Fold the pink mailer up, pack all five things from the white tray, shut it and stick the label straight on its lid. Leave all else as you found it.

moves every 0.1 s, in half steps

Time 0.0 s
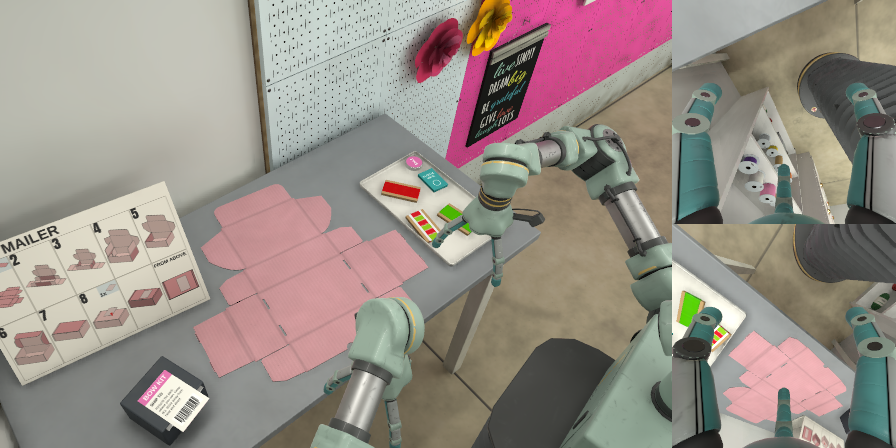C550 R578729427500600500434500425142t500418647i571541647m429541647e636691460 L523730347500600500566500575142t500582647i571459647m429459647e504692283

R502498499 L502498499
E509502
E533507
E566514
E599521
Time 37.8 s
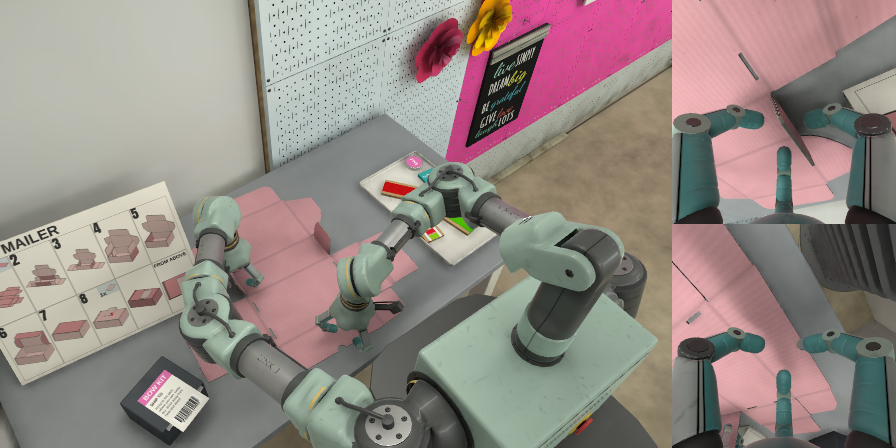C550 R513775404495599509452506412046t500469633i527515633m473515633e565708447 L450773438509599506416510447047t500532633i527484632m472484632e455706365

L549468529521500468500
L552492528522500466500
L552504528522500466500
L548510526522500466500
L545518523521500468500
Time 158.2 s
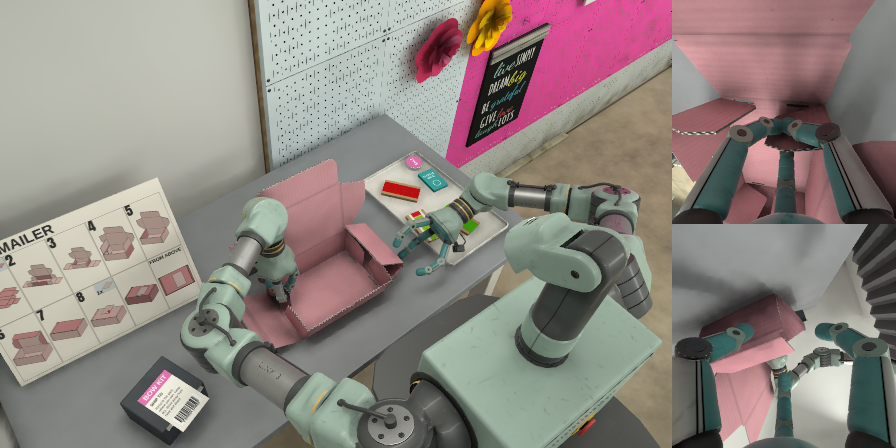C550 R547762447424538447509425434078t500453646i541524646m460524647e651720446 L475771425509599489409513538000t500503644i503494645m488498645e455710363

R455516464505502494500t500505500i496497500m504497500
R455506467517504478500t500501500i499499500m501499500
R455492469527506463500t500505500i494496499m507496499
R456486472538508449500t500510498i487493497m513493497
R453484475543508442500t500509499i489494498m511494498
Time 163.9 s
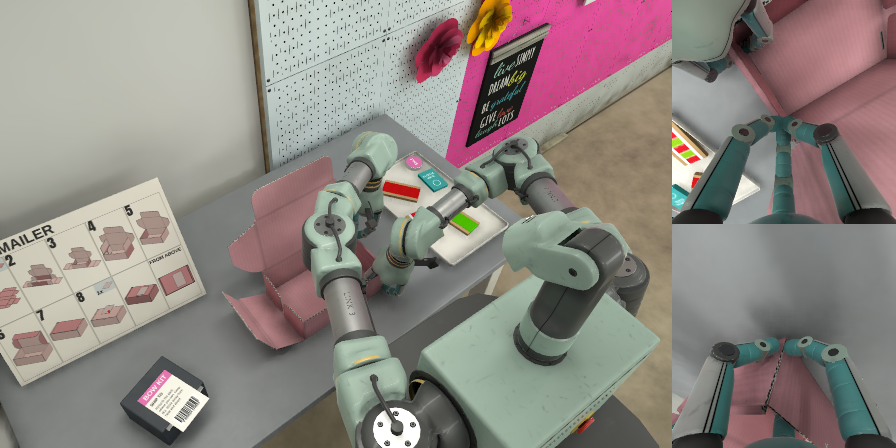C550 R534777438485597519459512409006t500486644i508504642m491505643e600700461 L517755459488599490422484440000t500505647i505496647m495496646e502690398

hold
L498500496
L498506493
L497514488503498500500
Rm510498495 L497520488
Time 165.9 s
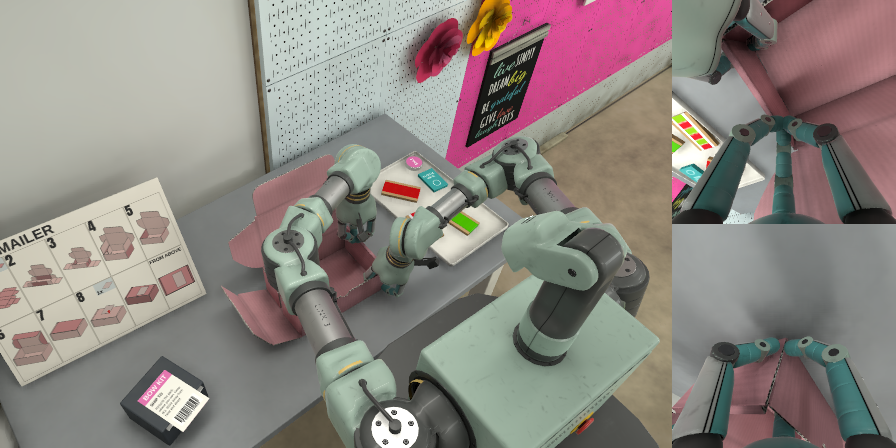C550 R534777438486597519459512410007t500486643i508505642m491505643e600700461 L517757457505600504421506438000t500505647i505496647m495497646e486694392

L503490500520500475500
hold
L501496498
L501496498502500497500
hold
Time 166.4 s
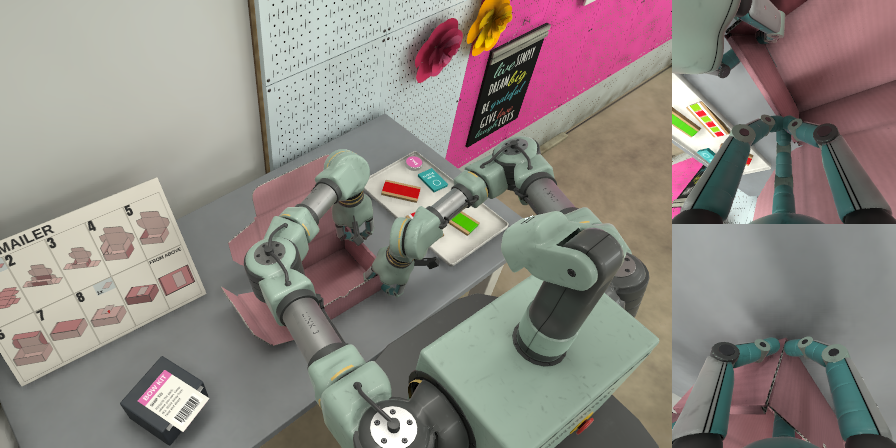C550 R534777438485597519459512409007t500486643i508505642m491505643e600700461 L517757458513599511422517439000t500505647i505496647m495497646e479697388

hold
L504498501
L508500503
L510504503
L509508502
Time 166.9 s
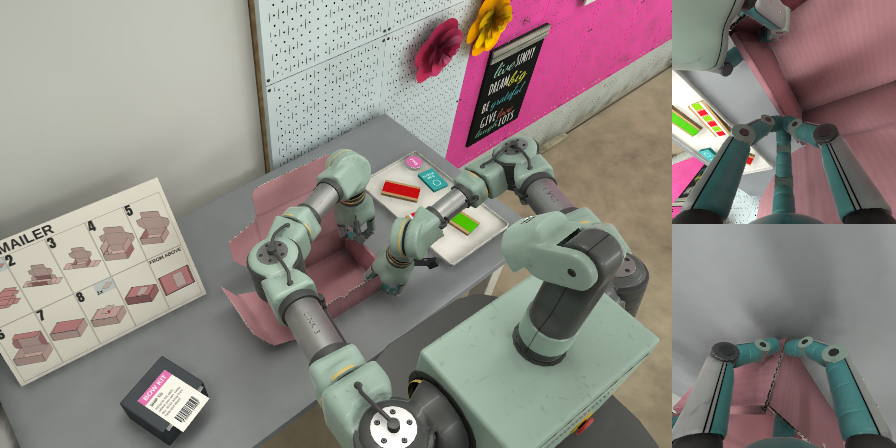C550 R534777438485597519459512409007t500486643i508505642m491505643e600700461 L519757459514598511423517439000t500505647i505496647m495497646e480697388

L506508499
hold
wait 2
L500506497
R500502497i494496497m511499495 L501512496
L501518496
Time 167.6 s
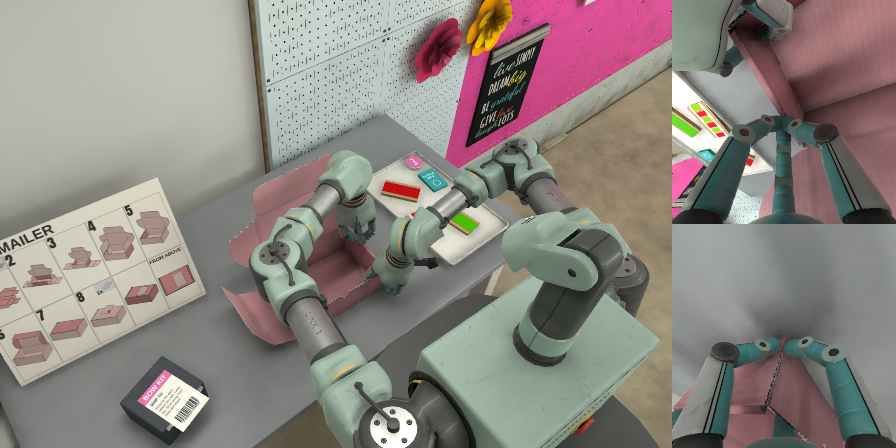C550 R534777438485597520459512410007t500486643i508505642m491505643e600700461 L519758459513598511422517439000t500505646i505496647m495496646e481698389

R498504496 L498526496
R499506494 L498530496
R500508497 L495536496
R500508497
hold
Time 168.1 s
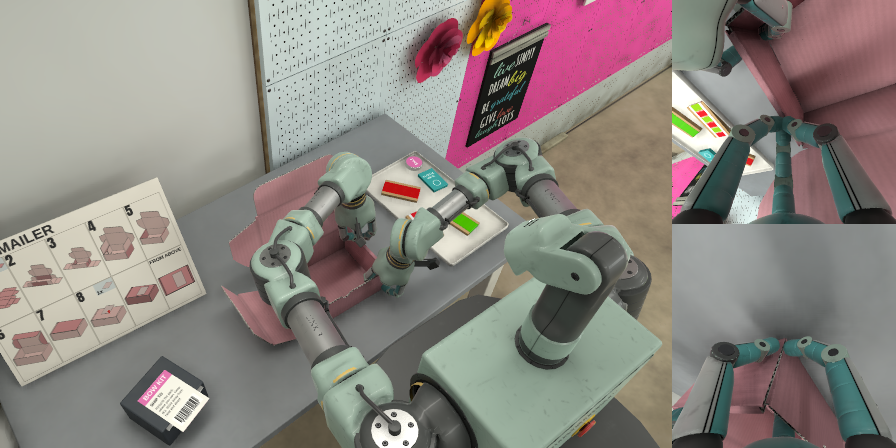C550 R534777438485597520459512410006t500485644i508504642m491504643e600701461 L519759459514598512422518440000t500504646i505496647m495496646e481699388

hold
L497536498
L497538498498500499500
L495540496505500491500
L495544493510500485500
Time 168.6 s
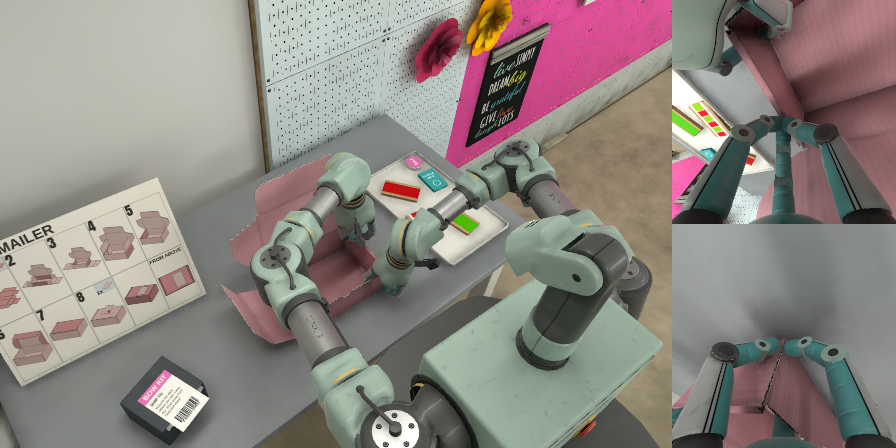C550 R534778438485597520459512410006t500485644i507504642m490504643e600701461 L519759459515598512423519440000t500504646i505496647m495496646e481700388

R498506499 L493550492512500482500
L493552492511500483500m530519473
L493556492
R500506497 L495556493502500494500
hold
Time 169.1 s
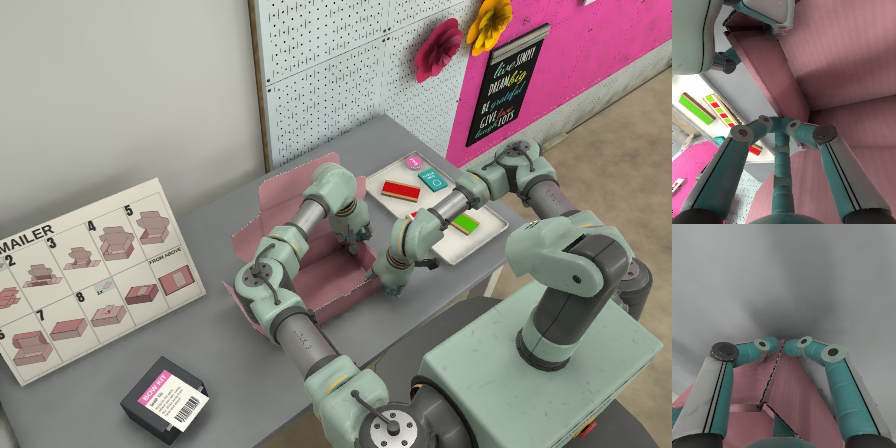C550 R534778438485597520459513410006t500485644i508504642m491504643e600701461 L519759459527594521426534442000t500503645i505494647m495494646e475705383

Lt500477484
L495554493
hold
hold
L493540492489498514500
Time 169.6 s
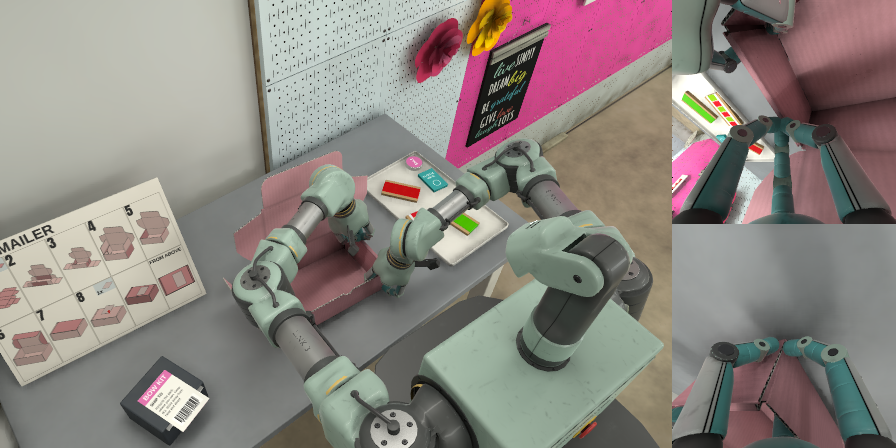C550 R534778438485597520459512410006t500485644i507504642m491504643e600701461 L519759459528593522426536443000t500502645i505493647m495494646e474705382

L492528494484498520500
L495514496481500523500
L498500499485500519500
L497484498489500514500
L487468490495500506500
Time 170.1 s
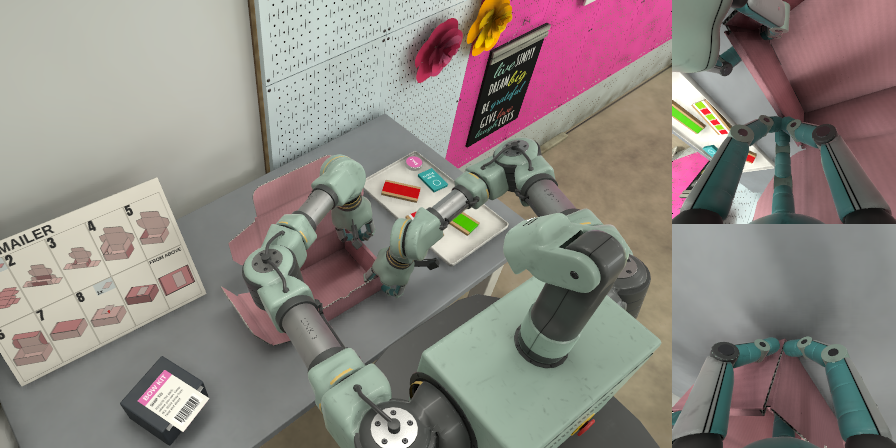C550 R534778438485597519459512409006t500486643i507504642m491505643e600701461 L518758459517598513423522440000t500504646i505495647m495495646e478700386

Ri495497498 L454448455508510493500
L416436420517524485500i470519473m530519474
L383444397514550498500t500487490i480513483m520513484
L368458392506574518500t500510499i503501496m498500496
L370470404497594536500t500524500i519491500m481491500
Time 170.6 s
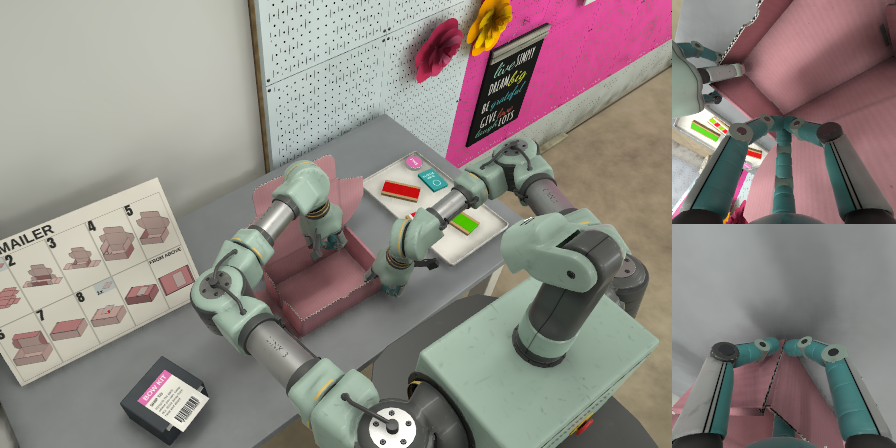C550 R534778438486597520459512410006t500486643i508504642m491505643e600701461 L500749444520597515410524464000t500509645i507496645m493496644e460697373

L374480415489604545500i520488501m480488501
L373496422486608543500t500517501
L375516426485606534500i509495501
L393544438490588523500
L419564454494564511500
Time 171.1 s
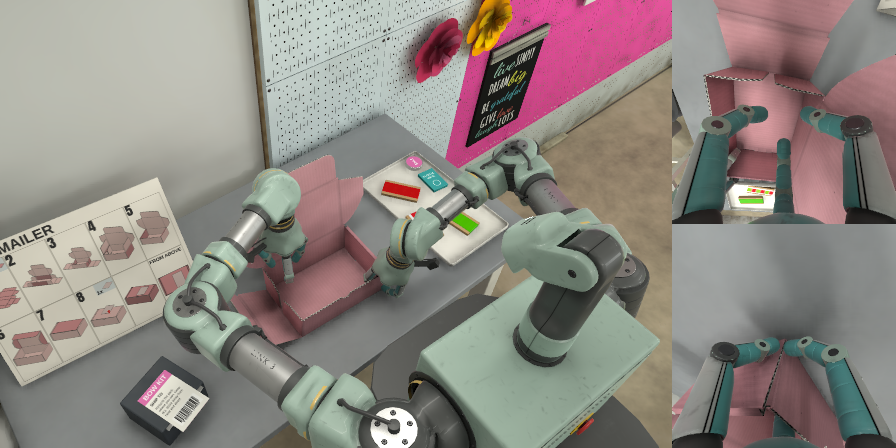C550 R534778438485597520459512410006t500486643i508504642m491505643e600701461 L476751429501600501404501529044t500530646i526485647m474485647e451695363

L451556471496538505500
L474534484
hold
L497504498
hold
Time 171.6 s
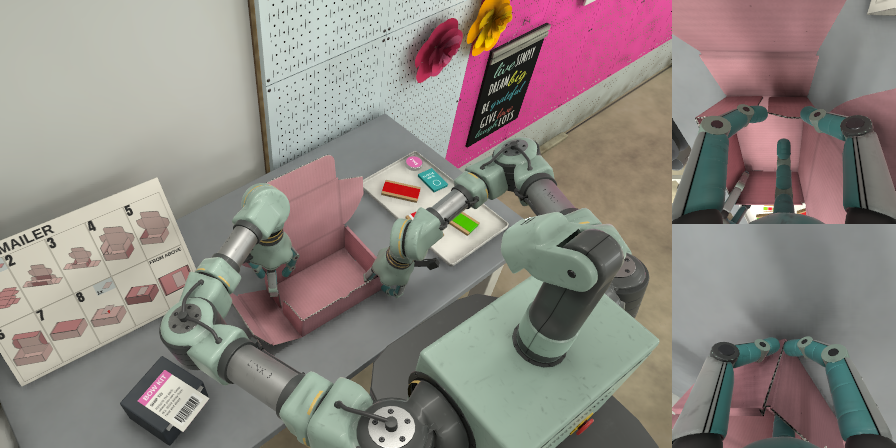C550 R534778438485597520459512410006t500486643i508504642m491505643e600701461 L471757427500600500409500540044t500530646i526485647m474485647e450701360

hold
L500522497
L497544495t500496500i496502500m503502500
L497560495t500495500i495503500m504503500
L498558496t500492500i492505500m507505500
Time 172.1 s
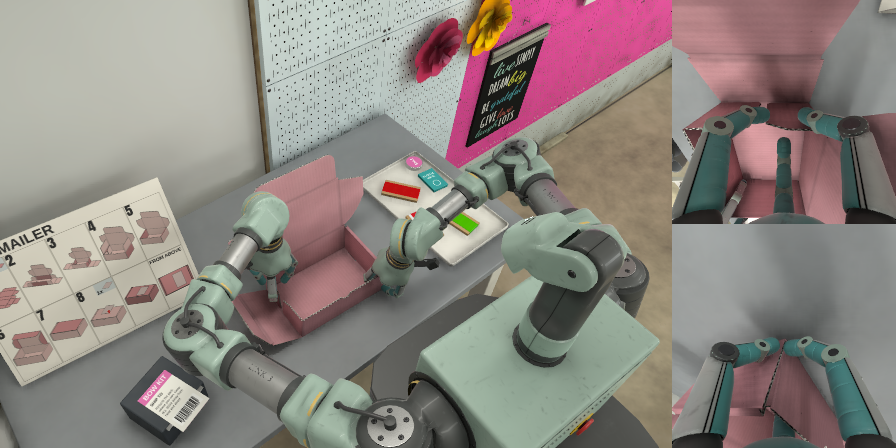C550 R534778438485597520459512410006t500486643i508504642m491505643e600701461 L471764426500600500408500540037t500526646i523487647m477487647e450705359

Ri495496498m512500494 L500542497502500501500t500488500i489506500m510506500
Lt500491500i492504500
L501508498t500493497i490505495m509505496
Lt500485493i480512488m520511489
Lt500498500i499501500m502501500
